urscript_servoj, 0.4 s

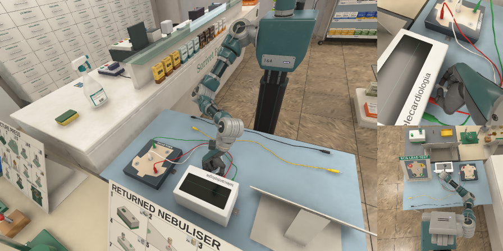R joints 44 20 -52 88 23 -99 145, 604 -61 33, 38 40 -84, 2 -91 -42, 0, tips 16 38 106, 18 57 108, 7 45 62, -10 43 56, -22 42 51. Torso joints 708. Base. Camera 965 116 669, -61 -45 -66, -51 85 -12
servoj([0.7671, 0.3516, -0.9150, 1.5409, 0.3961, -1.7284, 2.5275])
rq_move(255)
set_thumb([0.016, 0.038, 0.106])
set_index([0.018, 0.057, 0.108])
set_middle([0.007, 0.045, 0.062])
set_ring([-0.010, 0.043, 0.056])
set_little([-0.022, 0.042, 0.051])
set_torso([0.708])
set_base([0.000, 0.000, 0.0000])

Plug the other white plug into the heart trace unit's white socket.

servoj([0.7786, 0.3405, -0.9140, 1.5125, 0.3950, -1.7160, 2.5178])
set_thumb([0.020, 0.055, 0.095])
set_index([0.022, 0.040, 0.096])
set_ring([-0.010, 0.044, 0.056])
set_little([-0.021, 0.041, 0.051])
set_base([0.000, 0.000, -0.0001])
